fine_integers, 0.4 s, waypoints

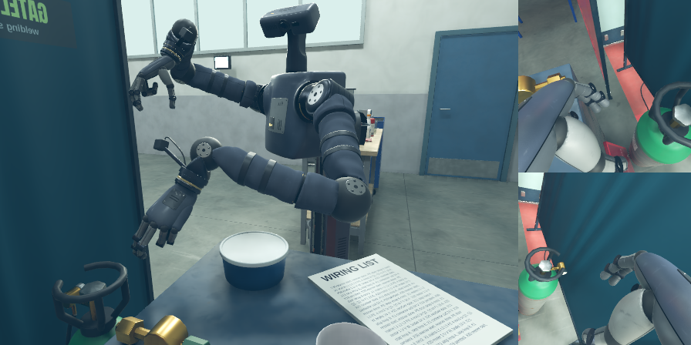R 511 34 1321, -3 7 -100, 100 2 -3, 70, tips 15 4 125, 24 89 125, 6 90 125, -10 40 66, -21 39 60. L 567 303 1044, 23 -41 -88, -69 -71 15, 71, tips 15 -4 125, 24 -89 126, 7 -90 126, -10 -40 66, -21 -39 60. Camera 596 976 1356, -37 -89 -25, -92 39 -1
51103,3365,132081,-21559,-21885,-466,7002,1492,444,12457,2360,8935,12533,575,8956,12533,-991,4031,6602,-2150,3889,5951,56700,30276,104420,25986,-9945,5277,7070,1533,-392,12466,2391,-8945,12586,655,-8980,12561,-1008,-4013,6598,-2114,-3887,5965

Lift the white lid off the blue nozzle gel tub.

47457,12238,120059,-17818,-19946,-2349,7042,1505,411,12456,2357,8954,12531,578,8969,12531,-999,3993,6544,-2114,3888,6023,45589,40169,106263,21058,-10573,7976,7110,1536,-396,12467,2389,-8942,12585,654,-9019,12547,-1010,-4066,6571,-2102,-3883,5993
